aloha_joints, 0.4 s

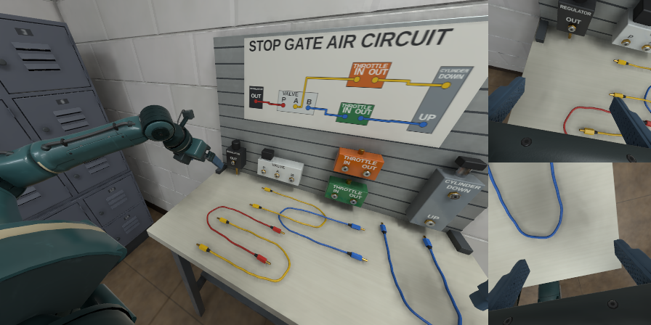R joints 90 70 -82 115 -87 97 -135, 399 -318 132, 0 0 -100, 0 -100 0, 110. L joints 76 87 -62 124 73 -71 40, 459 375 202, 63 1 -78, 1 -100 0, 110. Torso joints 375. Base. Head 28 31. Camera 109 42 476, 76 40 -52, 47 -88 0
[1.320, 1.521, -1.079, 2.172, 1.271, -1.245, 0.697, 1.00, 1.566, 1.224, -1.430, 2.002, -1.515, 1.695, -2.359, 1.00, 0.375, 0.000, 0.000, 0.000, 0.489, 0.544]

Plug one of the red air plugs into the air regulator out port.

[1.320, 1.523, -1.079, 2.176, 1.270, -1.244, 0.698, 1.00, 1.566, 1.227, -1.430, 2.005, -1.515, 1.695, -2.359, 1.00, 0.375, 0.022, 0.025, 0.004, 0.489, 0.544]
